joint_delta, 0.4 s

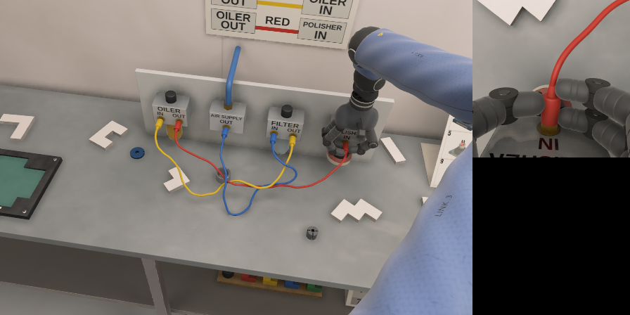R joints 105 35 -127 71 -67 21 35, 926 -406 1013, -2 0 -100, -3 100 0, 9, tips 0 -17 157, 15 13 160, -15 17 160. Torso joints 812. Base. Camera 76 -196 1883, 66 8 -75, 16 -99 3

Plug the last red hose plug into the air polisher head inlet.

R500500500501500500499525t500488502i500514501m500510501 B500500500
